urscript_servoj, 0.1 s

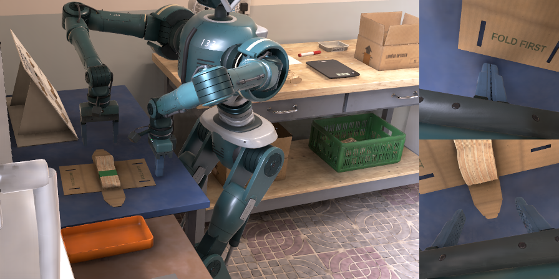R joints 100 33 -113 113 -89 70 10, 391 -106 63, 0 0 -100, 94 -35 0, 81. L joints 103 25 -126 127 -99 59 81, 303 89 17, 0 -1 -100, -35 -94 0, 0. Torso joints 355. Base. Camera 1181 1336 888, -58 -68 -44, -78 63 6
servoj([1.7473, 0.5682, -1.9726, 1.9800, -1.5510, 1.2298, 0.1677]) # right
rq_move(67) # right
servoj([1.7932, 0.4322, -2.1958, 2.2176, -1.7362, 1.0235, 1.4091]) # left
rq_move(255) # left
set_torso([0.355])
set_base([0.000, 0.000, 0.0000])

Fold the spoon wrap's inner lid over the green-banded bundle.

servoj([1.7228, 0.5189, -1.9415, 1.7677, -1.4936, 1.2556, 0.0102]) # right
rq_move(160) # right
servoj([1.7852, 0.4123, -2.1871, 2.2139, -1.7392, 1.0269, 1.4287]) # left
rq_move(243) # left
